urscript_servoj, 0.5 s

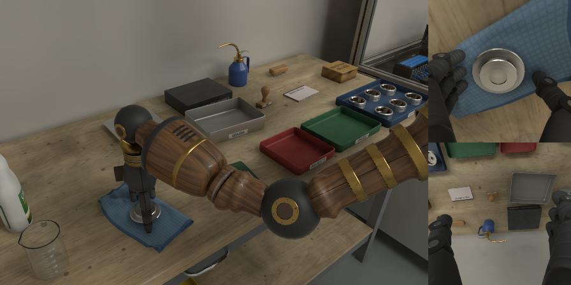R joints 112 -22 3 9 -113 -66, 669 22 1343, 0 0 -100, 0 100 0, 126, tips 0 -75 145, 23 74 147, 0 74 147, -23 74 147. L joints 32 41 66 35 -102 -38, 560 586 920, 0 0 -100, -93 37 0, 88, tips 0 54 145, 23 -52 147, 0 -52 146, -23 -52 147. Torso joints 806. Camera -29 841 1522, 66 -51 -55, -61 -79 1
servoj([1.9555, -0.3769, 0.0440, 0.1505, -1.9710, -1.1598]) # right
rq_move(0) # right
set_thumb([0.000, -0.075, 0.145]) # right
set_index([0.023, 0.074, 0.147]) # right
set_middle([0.000, 0.074, 0.147]) # right
set_ring([-0.023, 0.074, 0.147]) # right
servoj([0.5528, 0.7234, 1.1433, 0.6175, -1.7816, -0.6658]) # left
rq_move(77) # left
set_thumb([0.000, 0.054, 0.145]) # left
set_index([0.023, -0.052, 0.147]) # left
set_middle([0.000, -0.052, 0.146]) # left
set_ring([-0.023, -0.052, 0.147]) # left
set_torso([0.806])

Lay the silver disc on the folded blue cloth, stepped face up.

servoj([1.9579, -0.3766, 0.0398, 0.1513, -1.9690, -1.1604]) # right
servoj([0.5928, 0.7476, 1.1905, 0.6333, -1.8639, -0.6480]) # left
rq_move(78) # left
set_middle([0.000, -0.052, 0.147]) # left
